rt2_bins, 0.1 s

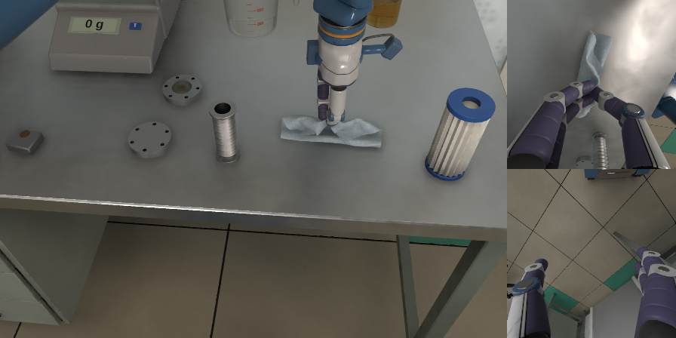R 659 -225 92, 0 0 -100, 0 100 0, 126, tips 0 -75 146, 12 74 147, -12 74 147. L 664 318 57, 3 2 -100, -62 -78 -4, 0, tips 0 8 146, 12 -4 147, -12 -3 147. Camera 252 -32 565, 38 52 -77, 78 -63 -4

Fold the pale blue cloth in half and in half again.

0 128 128 128 128 128 128 0 128 128 128 128 128 128 128 128 128 125 125 134 128 127 121 255 128 128 128 128 128 128 128 128 128
